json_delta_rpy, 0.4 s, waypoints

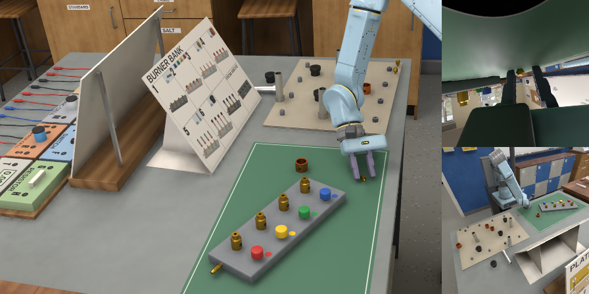R 392 96 14, -27 66 -70, -92 -38 0, 26. Base. Camera 261 1320 860, 31 -80 -52, -95 -30 -11

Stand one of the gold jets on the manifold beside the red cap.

{"arm": {"position": {"x": -0.4, "y": -0.2, "z": -2.8}, "rotation": {"roll": -0.1, "pitch": -0.1, "yaw": 0.0}, "grip": 0.22}, "base": {"forward": 0.0, "left": 0.3, "turn_left": 0.0}}
